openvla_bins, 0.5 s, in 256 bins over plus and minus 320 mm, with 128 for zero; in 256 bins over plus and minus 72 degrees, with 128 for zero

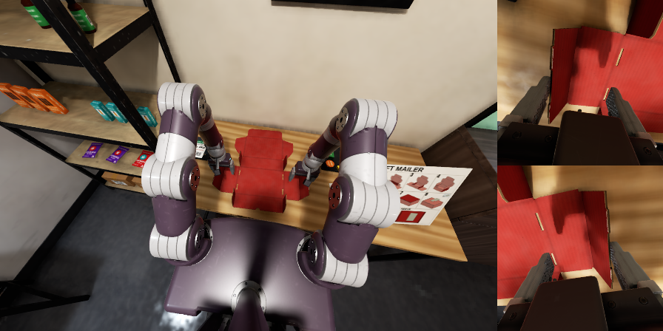R 252 68 810, -4 52 85, 99 13 -3, 85. L -126 24 835, 4 53 85, 99 9 -11, 85. Base. Camera 801, 0 -53 -85

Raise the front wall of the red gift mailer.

140 124 115 128 125 123 229 120 119 117 131 137 138 228 128 128 128
